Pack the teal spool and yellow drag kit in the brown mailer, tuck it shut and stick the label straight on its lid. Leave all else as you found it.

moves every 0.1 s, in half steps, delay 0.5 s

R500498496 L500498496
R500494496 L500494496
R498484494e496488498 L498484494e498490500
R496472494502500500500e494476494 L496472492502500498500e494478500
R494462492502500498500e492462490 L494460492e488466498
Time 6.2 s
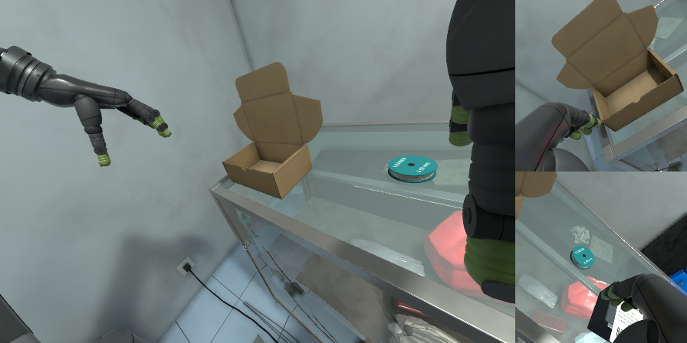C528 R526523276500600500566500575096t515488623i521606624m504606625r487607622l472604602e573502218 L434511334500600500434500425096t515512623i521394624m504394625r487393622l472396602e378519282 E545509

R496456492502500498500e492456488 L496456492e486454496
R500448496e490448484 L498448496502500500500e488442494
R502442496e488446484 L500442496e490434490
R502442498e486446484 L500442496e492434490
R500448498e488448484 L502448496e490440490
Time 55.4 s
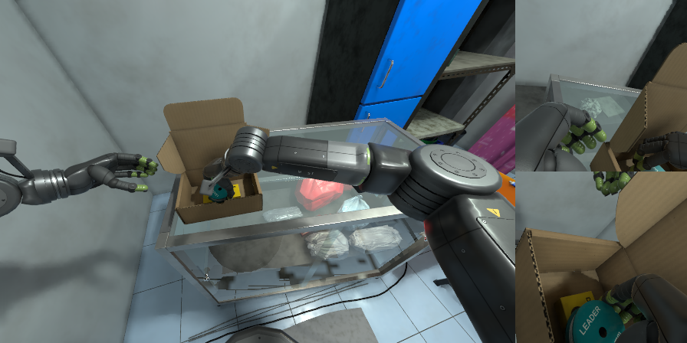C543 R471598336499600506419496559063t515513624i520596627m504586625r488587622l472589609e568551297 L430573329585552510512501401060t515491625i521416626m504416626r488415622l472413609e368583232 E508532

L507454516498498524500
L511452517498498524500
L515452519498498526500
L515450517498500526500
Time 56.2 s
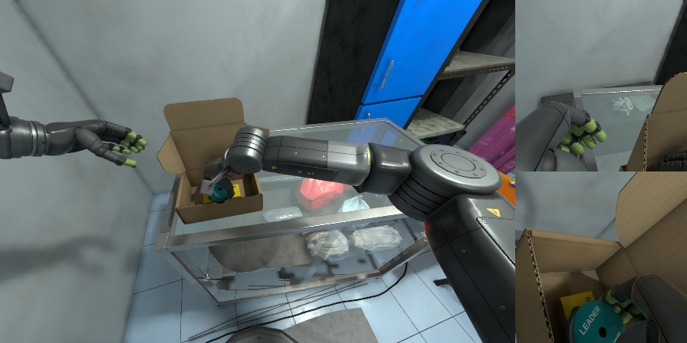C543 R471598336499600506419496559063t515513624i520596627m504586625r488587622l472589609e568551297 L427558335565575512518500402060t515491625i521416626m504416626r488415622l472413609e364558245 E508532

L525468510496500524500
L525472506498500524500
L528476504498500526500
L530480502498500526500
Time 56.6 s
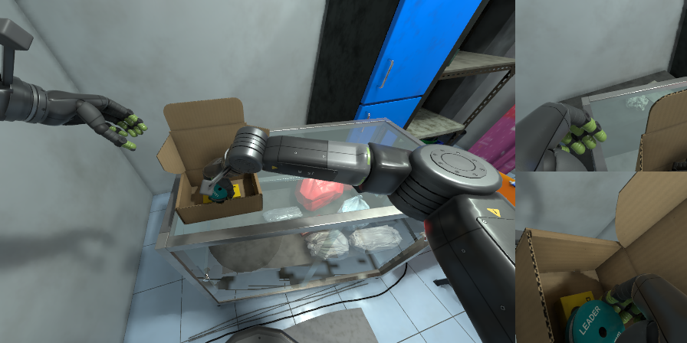C543 R471598336499600506419496559063t515513624i521596627m504586625r488587622l472589609e568551297 L430548339549587509518500402060t515491625i521416626m504416626r488415622l472413609e367537254 E508532

L536480503496500524500
L538484503496500524500
L544484505498500524500
L546488503498500524500
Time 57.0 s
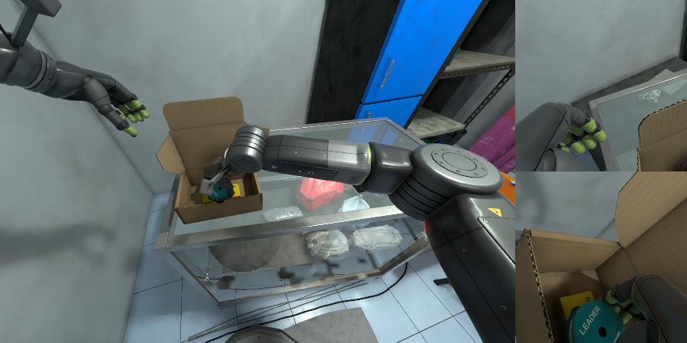C543 R471597335499600506419496559063t515513624i521596627m504586626r488587622l472589609e568551296 L434542341534594506518500402060t515491625i521416626m504416626r488415622l472413609e373523259 E508532

L548490502498500522500
L548494502497500518500
L548496502499500514500e548470525
L546498503501500508500
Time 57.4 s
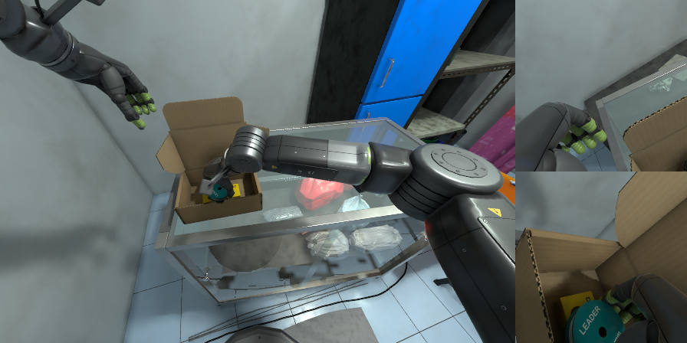C543 R471597335499600506419496559063t515513624i521596627m504586626r488587622l472589609e567550296 L439539342519598503518500402060t515491625i521416626m504416626r488415622l472413609e380513263 E508532

L538500501500500504500
L528500498500500502500
L517500491
L509498485
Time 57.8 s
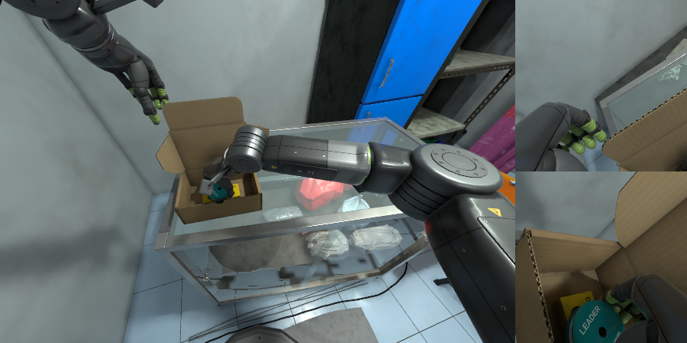C544 R470599332499600506418496557063t515513624i521596627m504587626r488587622l472589609e568552296 L447539340504600500521500402060t515491625i521416626m504416626r488415622l472413609e392504263 E508532

L505496474
L504496466
L506498460
L508502462
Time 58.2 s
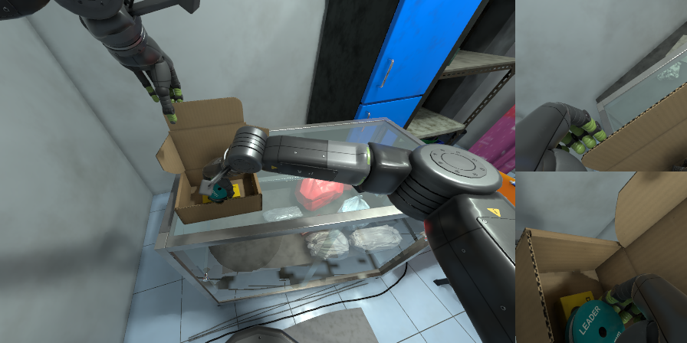C544 R470599332499600506418496557063t515513624i521596627m504587626r488587622l472589609e567552296 L454540341500600500521500402060t515491625i521416626m504416626r488415622l472413609e398501267 E508532

L506504464
L504508466
L504510468
L505512470i500500499
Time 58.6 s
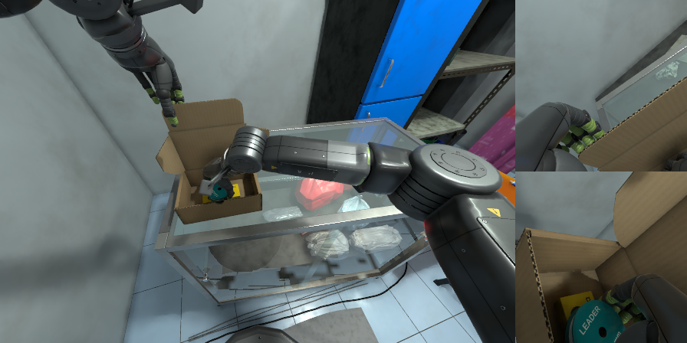C544 R470599332499600506418496557063t515513624i521596627m504586626r488587622l472589609e567552296 L455540337500600500521500402060t515491625i521416626m504416626r488415622l472413609e398500265 E508532

Rt501512499m500490499 L505514474
L505514478m500500499
L503510486m500501499
Li500501500
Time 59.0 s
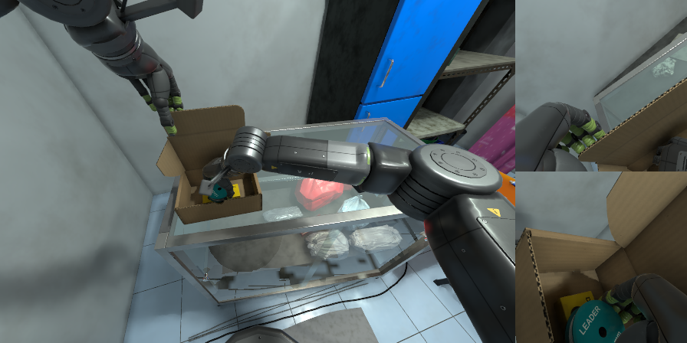C544 R470599332499600506418496557063t515513624i521596627m504586626r488587622l472589609e567552296 L457541330500600500521500402060t515491625i521416626m504415626r488415622l472413609e396500262 E508532

Lm500501500
hold
hold
L498492508i500501501m500501501
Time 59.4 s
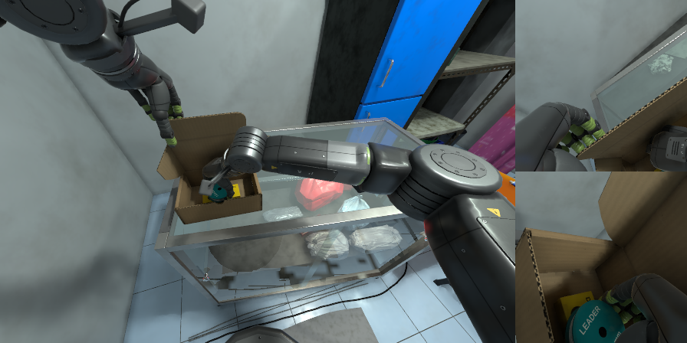C544 R470599332499600506418496557063t515513624i521596627m504586625r488587622l472589609e567552296 L458544325500600500521500402061t515491625i521415625m504415625r488415622l472413609e395500260 E508532

L495482518
L489470529e502504510
L481462531i500502500
L469456528
L459456518500504500500i500500499
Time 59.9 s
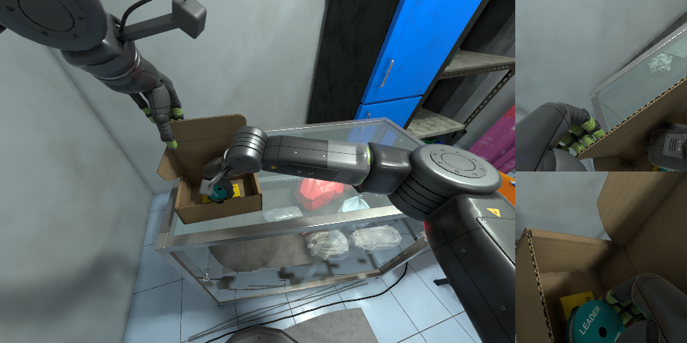C544 R470599332499600506418496557063t515513624i521596627m504586625r488587622l472589609e567552296 L458544324500600500521500402061t515491625i521415625m504415625r488415622l472413609e395500260 E508532

L442466499500514500500i500499500
L429480483500522500500i500499500
L421490472500528500500
L422494470500528500500
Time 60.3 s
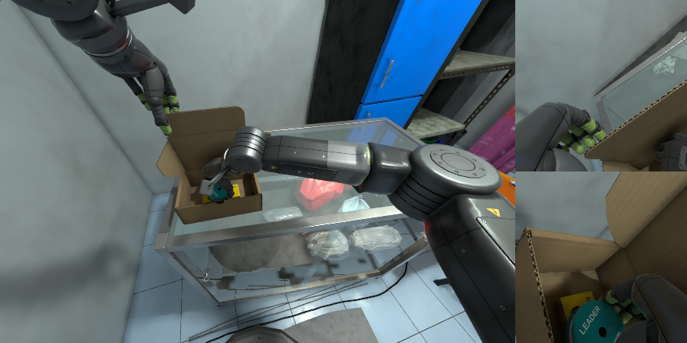C544 R470599332499600506418496557063t515513624i521596627m504586625r488587622l473589609e567552296 L453538331500600500521500402060t515491625i521416626m504416626r488415622l472413609e394501261 E508532

L443498471500528500500m500499500
L466502470500528502500
L486514467500528502500
L496530462500528500500
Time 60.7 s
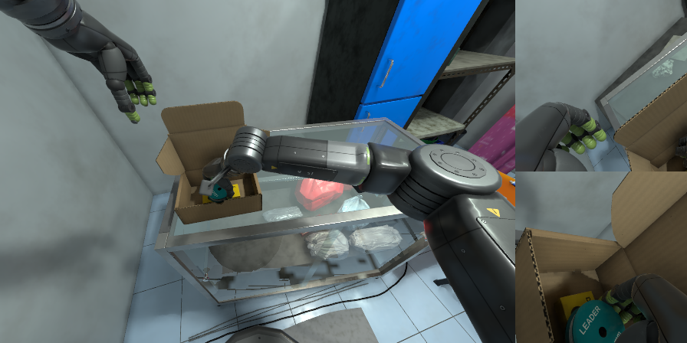C544 R470599332499600506418496557063t515513624i521596627m504586625r488587622l473589609e567552296 L442533329500600499511499401060t515491625i521415625m504416626r488415622l472413609e387505257 E508532

L500550456500530500500
L502560452500528500500
L506562454500524500500
L508558460500520500500
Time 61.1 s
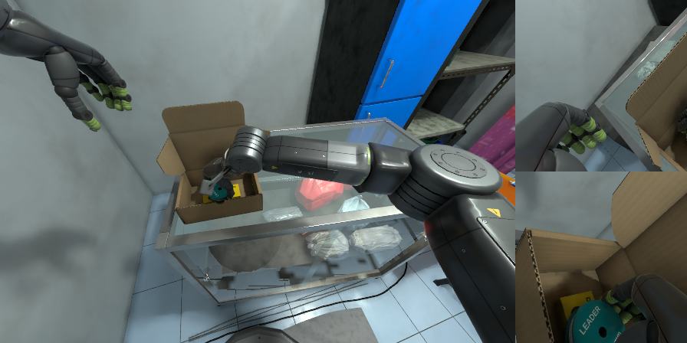C543 R471597336499600506419496559063t515513624i520596627m504586625r488587622l473589609e568551296 L433532327500600500488500401060t515491625i521416625m504415626r488415622l472413609e376515256 E508532

L506548467498516500500
L502536476498512500500
L501518486
hold
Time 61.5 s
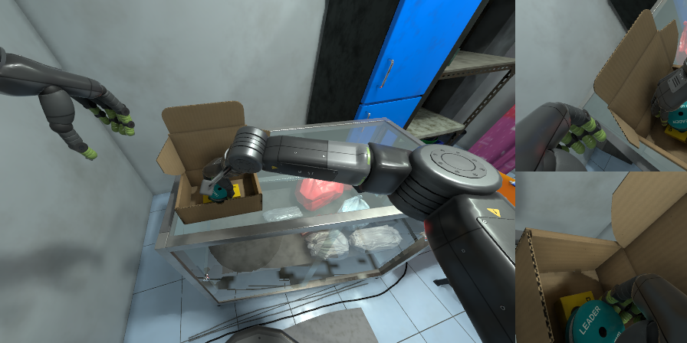C543 R471597336499600506419496559063t515513624i521596627m504586625r488587622l473589609e567551296 L433542318500600500469500405061t515491625i521416625m504415626r488415622l472413609e370527253 E508532

L502498498
hold
L502498498
R502508498t500506500i500499500m500495500 L504500498500502500500t500496500i500505500m500505500r500505500l500505500
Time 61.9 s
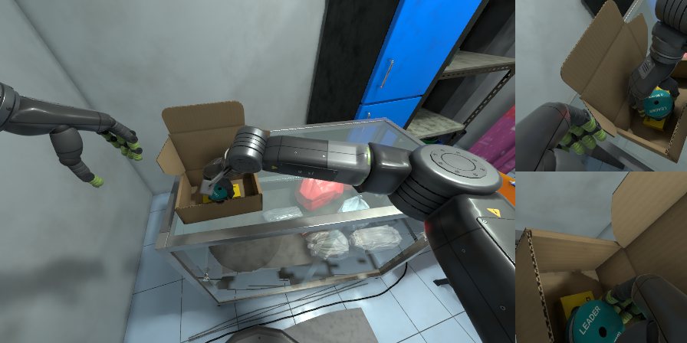C543 R471597336499600506419496559063t515513624i521596627m504586625r488587622l473589609e568551296 L434552313500600500459500409061t515491625i521416625m504415626r488415622l472413609e366537251 E508532

R500508496t500501500i500499500m500499500 L504502498500504500500
R498508496t500499500i500501500m500501500r500501500l500501500 L506506500500508500500i500505500m500505500r500505500
R498506494t500498500i500502500m500502500r500502500 L506510500500510500500t500496500i500505500m500506500r500505500l500504500
R496504494t501498500i500503499m500502500r500503500l500502500 L508512501500512500500i500505500m500506500r500505500l500504500
R495504492t501497500m500503500r500504500l500503499 L510516501502514500500t500496500i500505500m500506500r500505500l500504500
Rt501486500i500505499m500510500r500510500l500509496 L512516501502516500500t500496500i500505500m500506500r500506500l500504500
